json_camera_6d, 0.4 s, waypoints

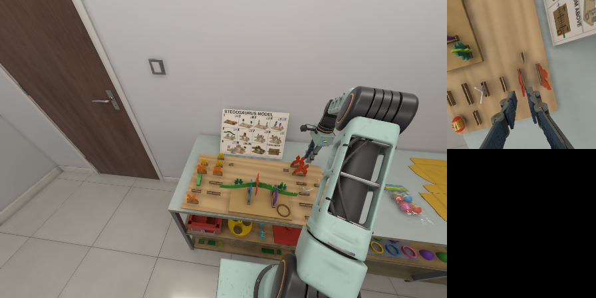R 448 45 786, 0 73 69, 14 -68 72, 22. Base. Camera 735, 0 -73 -68
{"arm": {"position": [0.448, 0.045, 0.786], "rotation": [-0.990, -0.096, 0.106, 0.144, -0.680, 0.719], "gripper": 0.022}, "base": [0.000, 0.000, 0.000]}

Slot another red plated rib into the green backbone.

{"arm": {"position": [0.449, 0.084, 0.822], "rotation": [-0.990, -0.097, 0.107, 0.144, -0.679, 0.719], "gripper": 0.022}, "base": [0.000, 0.000, 0.000]}
